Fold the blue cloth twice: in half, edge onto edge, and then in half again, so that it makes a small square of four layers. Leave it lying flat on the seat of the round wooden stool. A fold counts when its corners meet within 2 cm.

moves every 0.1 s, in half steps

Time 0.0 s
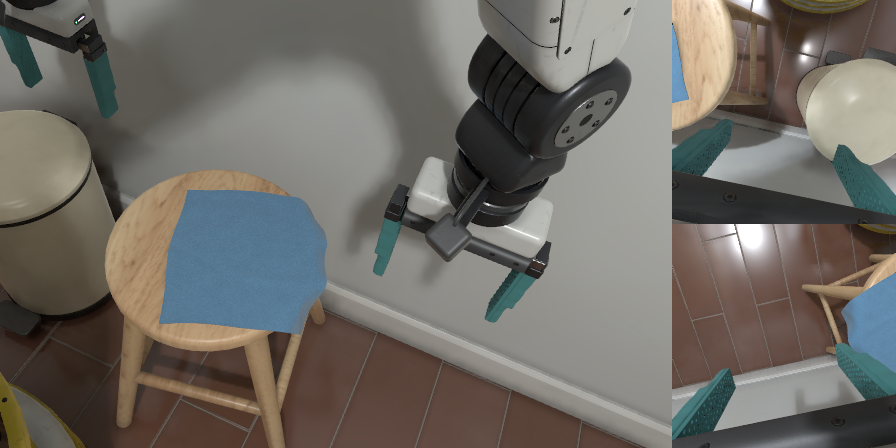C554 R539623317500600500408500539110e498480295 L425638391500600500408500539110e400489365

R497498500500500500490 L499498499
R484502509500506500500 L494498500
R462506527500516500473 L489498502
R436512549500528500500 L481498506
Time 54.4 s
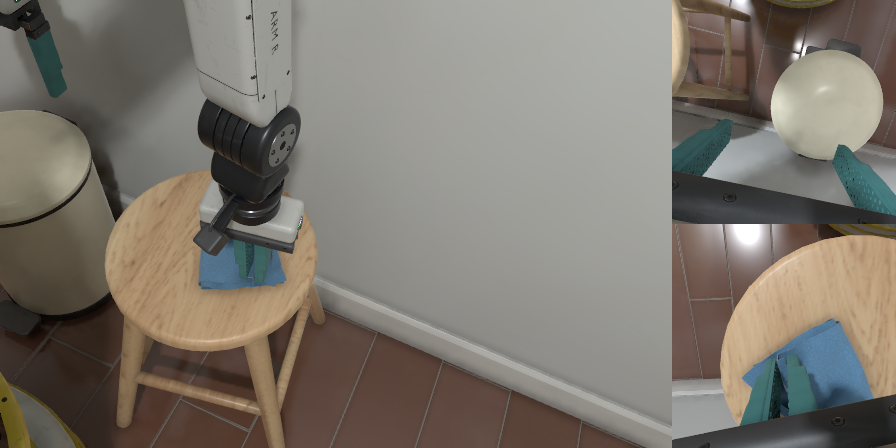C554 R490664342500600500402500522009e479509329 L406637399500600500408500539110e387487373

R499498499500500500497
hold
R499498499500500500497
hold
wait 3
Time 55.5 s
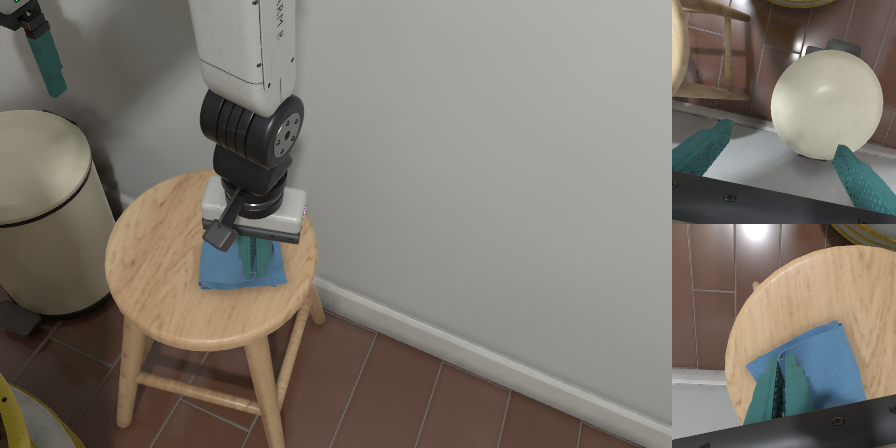C554 R491661342500600500400500510006e480507329 L406637399500600500408500539110e387487373

R506510500500480500500
R503518500500488500500
R500514500
hold
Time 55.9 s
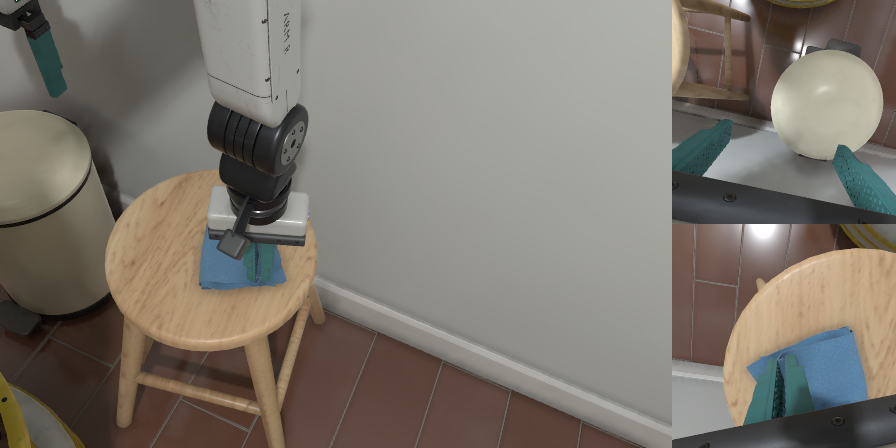C554 R492664343500600500400500502006e480510328 L406637399500600500408500539110e387487373

hold
hold
hold
R501486499500496500500
R503478500500490500500
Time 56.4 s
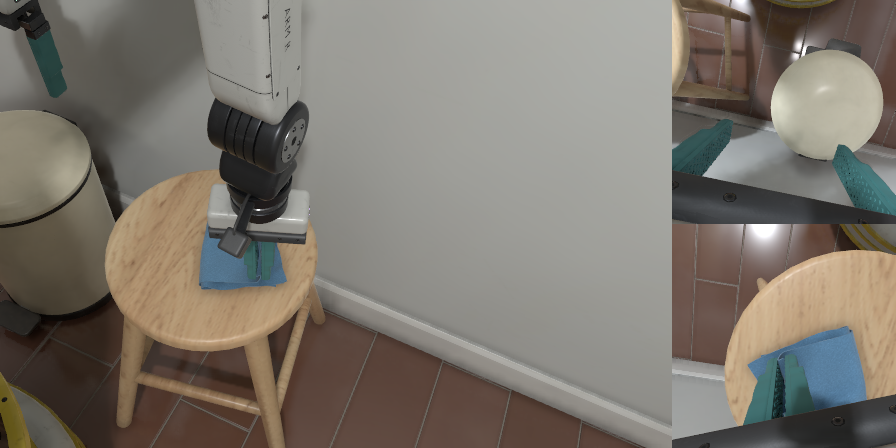C554 R492663343500600500400500500006e481509328 L406637399500600500408500539110e387487373

R504484502501488499500
R506496500500488500500
R504510499
R503516500500498500500
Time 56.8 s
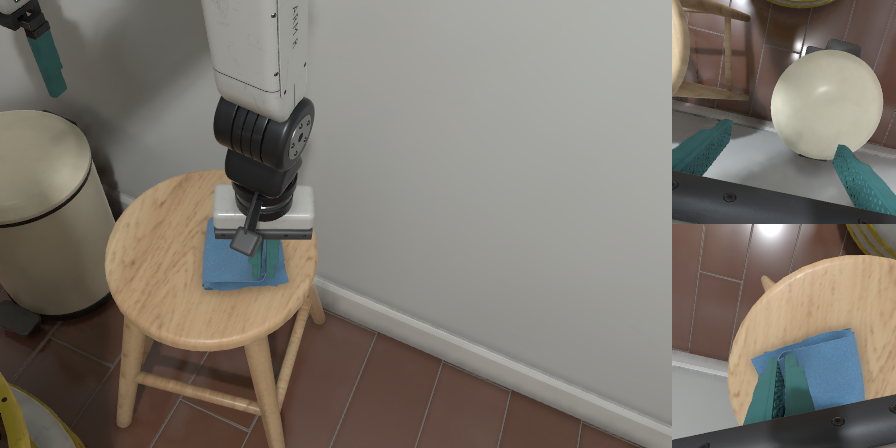C554 R493663343500600500400500493006e481508327 L406637399500600500408500539110e387487373

R500510500
R499502499
hold
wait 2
R500498500500500500510
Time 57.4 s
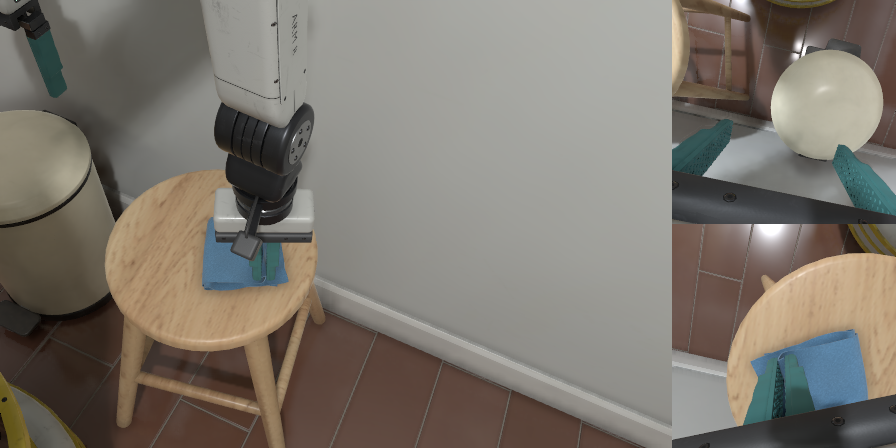C554 R493664343500600500400500493006e481510327 L406637399500600500408500539110e387487373

hold
R499498499
hold
hold
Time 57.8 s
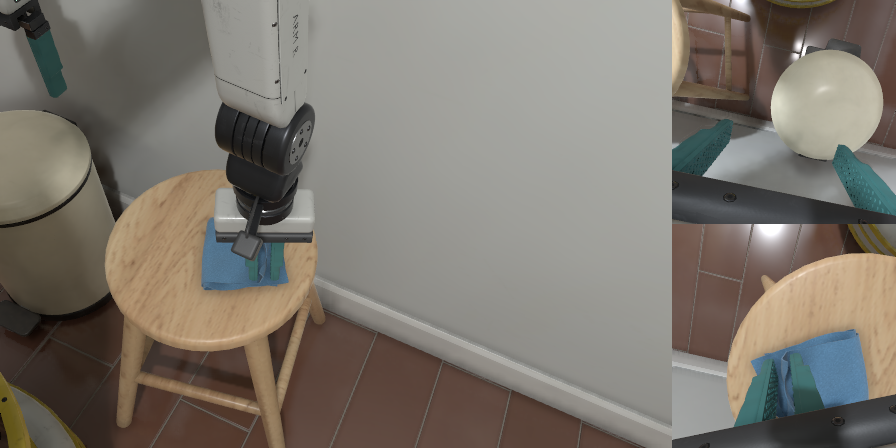C554 R493664343500600500400500493016e482510326 L406637399500600500408500539110e387487373

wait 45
R500498500
R510498499
R521498497
R527498497
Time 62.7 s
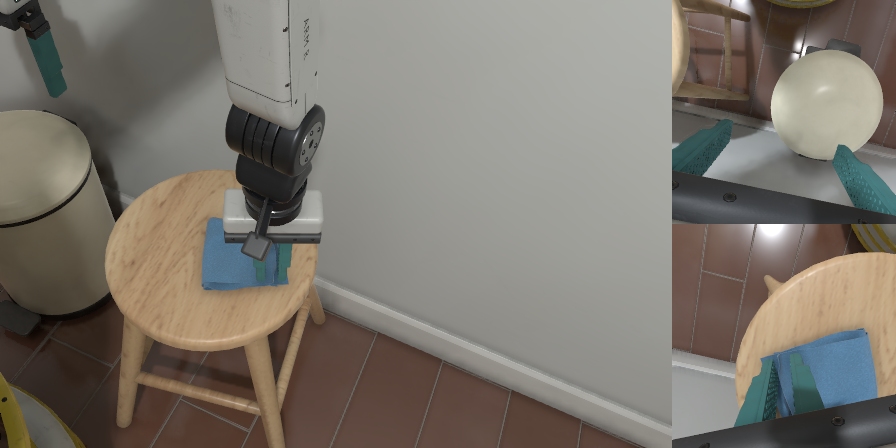C554 R497664343500600500400500493016e483510325 L406637399500600500408500539110e387487373

R526500498
R520502501
R514504501
R507506499
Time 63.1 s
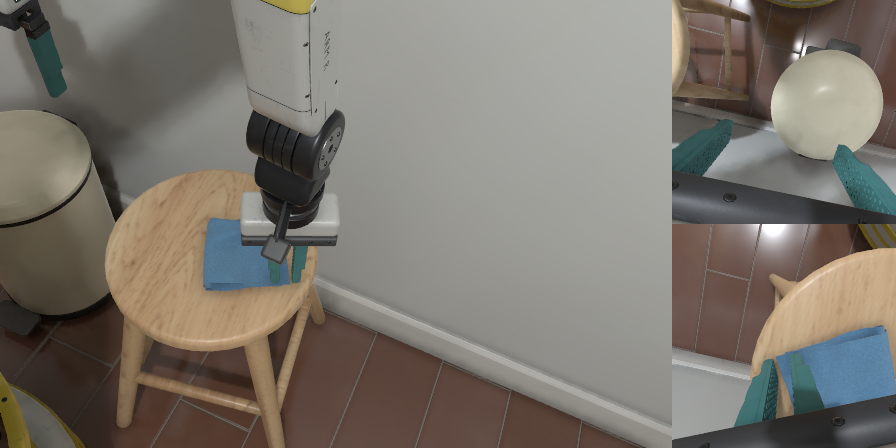C554 R501665343500600500400500493016e485512322 L406637399500600500408500539110e387487373

R501506499
R499504499
hold
hold
R500488500500500497500
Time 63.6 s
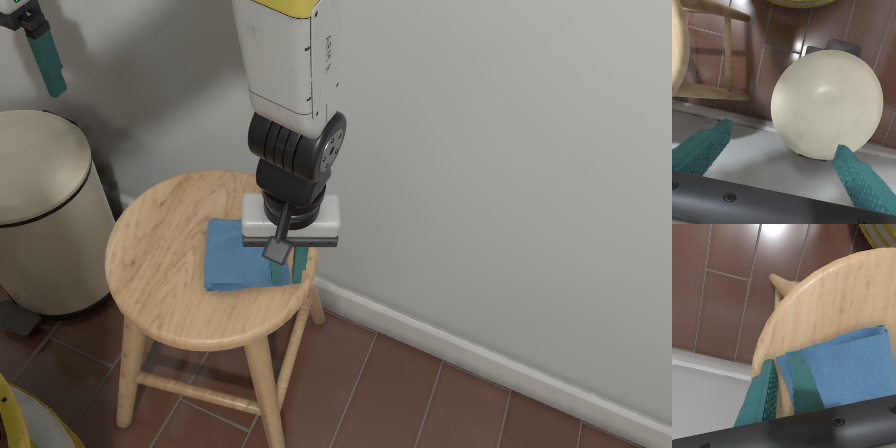C554 R501665343500600500400500493016e486513321 L406637399500600500408500539110e387487373

R499470501
R494454505
R487448515
R472454537
